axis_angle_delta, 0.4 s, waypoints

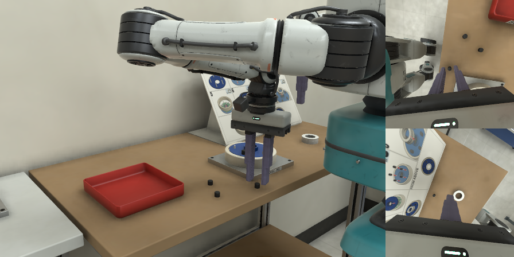R 457 -281 972, 0 0 -100, -95 -30 0, 0. L 285 124 868, 0 0 -100, 95 31 0, 27. Base. Camera -253 765 1236, 74 -61 -29, -63 -77 0

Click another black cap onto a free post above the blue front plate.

right position: 0.0 0.0 0.0
left position: 0.0 0.0 -1.3; rotation: -0.82 -0.55 0.15 0.2
base: 0.0 0.0 0.0
